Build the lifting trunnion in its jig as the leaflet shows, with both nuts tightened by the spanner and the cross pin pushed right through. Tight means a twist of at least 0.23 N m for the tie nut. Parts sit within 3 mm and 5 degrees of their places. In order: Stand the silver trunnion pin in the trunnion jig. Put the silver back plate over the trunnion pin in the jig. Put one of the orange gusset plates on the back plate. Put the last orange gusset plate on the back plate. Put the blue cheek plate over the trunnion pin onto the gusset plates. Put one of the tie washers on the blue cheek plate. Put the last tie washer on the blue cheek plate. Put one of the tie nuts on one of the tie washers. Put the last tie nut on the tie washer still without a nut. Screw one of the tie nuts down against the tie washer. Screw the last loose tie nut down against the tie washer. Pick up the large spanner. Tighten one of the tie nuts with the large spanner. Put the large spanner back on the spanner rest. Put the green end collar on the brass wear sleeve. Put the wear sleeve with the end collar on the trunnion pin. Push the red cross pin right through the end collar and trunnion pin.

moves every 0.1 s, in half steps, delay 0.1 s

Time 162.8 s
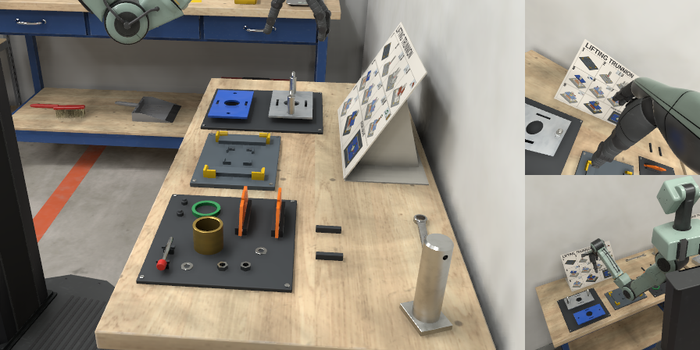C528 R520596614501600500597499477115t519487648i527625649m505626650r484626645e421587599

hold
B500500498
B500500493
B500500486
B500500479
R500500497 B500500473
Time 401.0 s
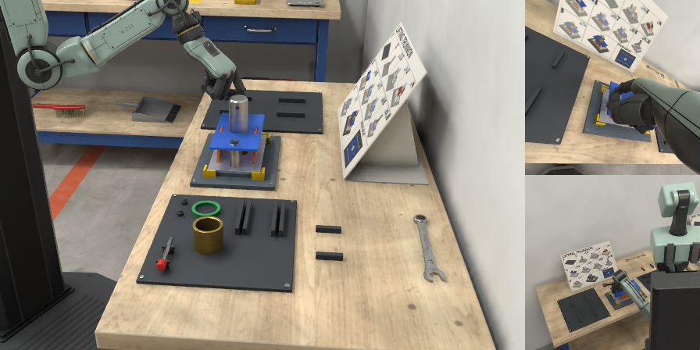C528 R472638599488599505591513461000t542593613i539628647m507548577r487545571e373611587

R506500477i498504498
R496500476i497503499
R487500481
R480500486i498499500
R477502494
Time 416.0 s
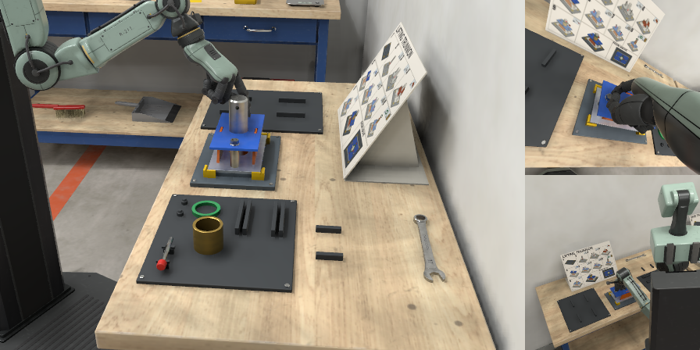C528 R471638591489599505591512460000t542593613i537633645m507548577r487545571e371611585

R498492490i499499500
R500488497i501499500
R500486500
hold
hold
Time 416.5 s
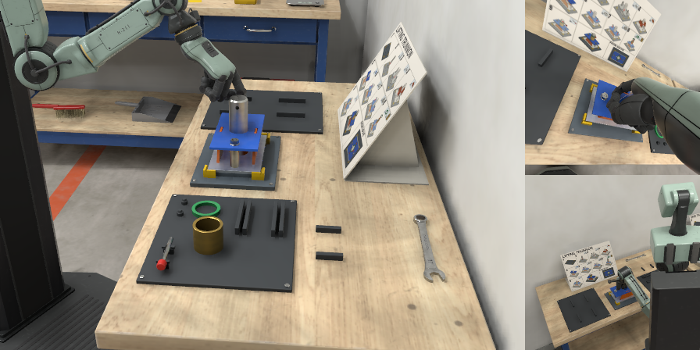C528 R471635590489599505591512460000t542593613i537632645m507548577r487545571e372611585

hold
R504486501
R510468500
R520452498
R533442498
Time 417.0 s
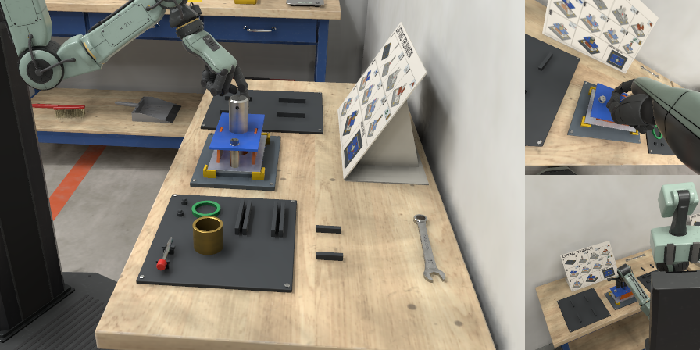C528 R473629590489599505591512460000t542593613i537632645m507548577r487545571e377611586

R542446499
R544458497
R535478495
R524494496
hold
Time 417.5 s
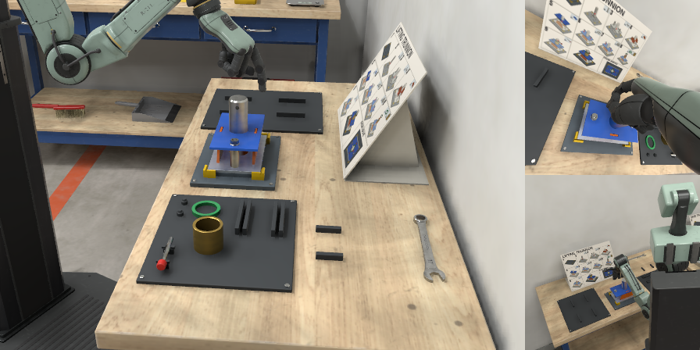C528 R483620589488599505591513460000t542593613i537632645m507548577r487545571e390608587

hold
R500502500
hold
hold
B500500495
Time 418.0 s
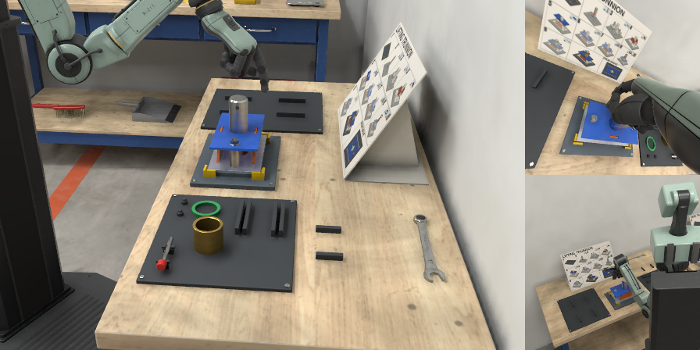C528 R483620589489599505591512460000t542593613i537632645m507548577r487545571e390608587

B500500488
B500500478
B500500470
B500500462
R500500497 B500500455
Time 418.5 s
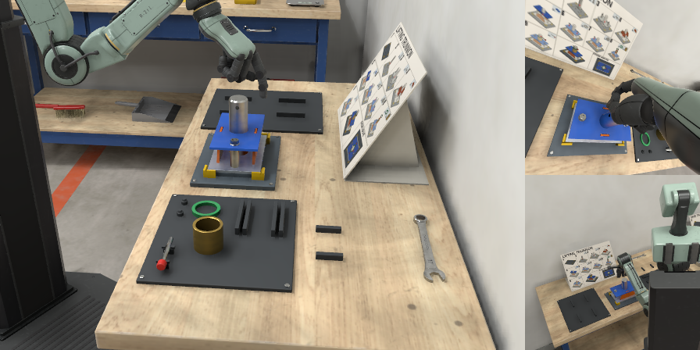C528 R482620577489599506587512452000t542593613i537632645m507548577r487545571e390608583

B500500449
B500500444
B500500440
B500500437
B500500436
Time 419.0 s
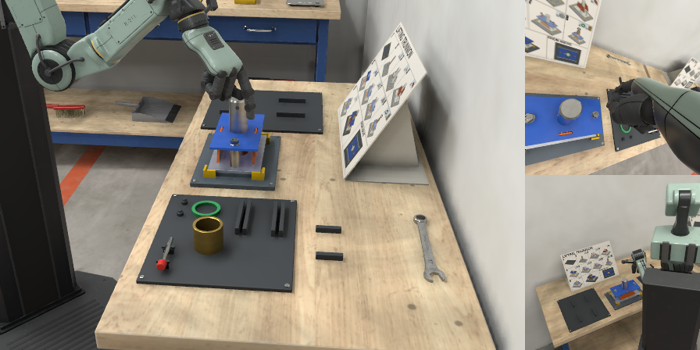C528 R475620547491599508574513434000t542593613i537632645m507548577r487545571e386608574

R498498499500502500500 B500500436
B500500436
R500500500 B500500438
B500500441
B500500446
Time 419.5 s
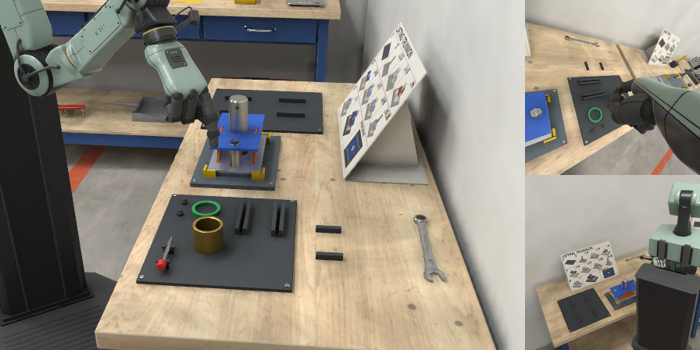C528 R460620517493599511556513418000t542593613i537632645m507548577r487545571e380608564

B500500452
B500500458
R500500503 B500500465
B500500473
R502500501 B500500481
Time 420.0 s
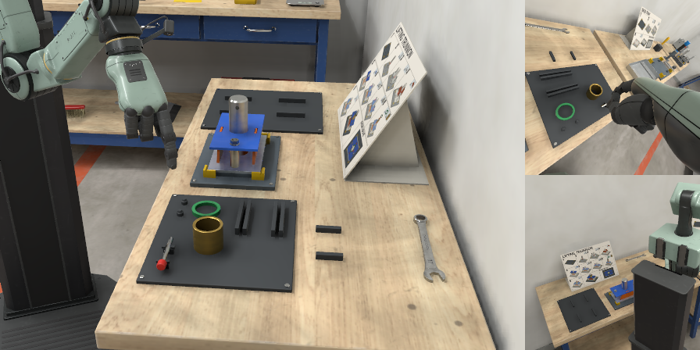C528 R447620501495599511543513410000t542593613i537632645m507548577r487545571e375608560

R502500501500498500500 B500500490
B502500497
B510500501
R501500498 B521500501
B531500501
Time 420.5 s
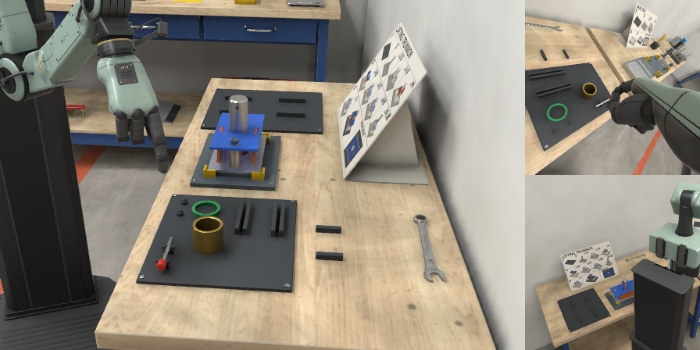C528 R446620496495599511542512410000t542593613i537632645m507548577r487545571e376608555

B540500501
B547500501
B552500500
B556500500
B558500500
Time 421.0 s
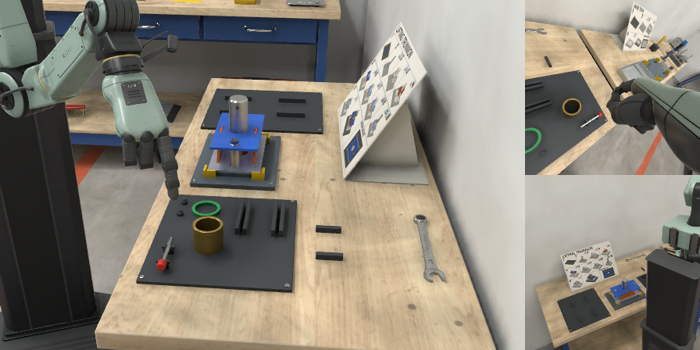C528 R455620471495599511542512410000t542593613i537632645m507548577r487545571e384608530

B557500501
B553500501
B549500500
B542500500
B533500500
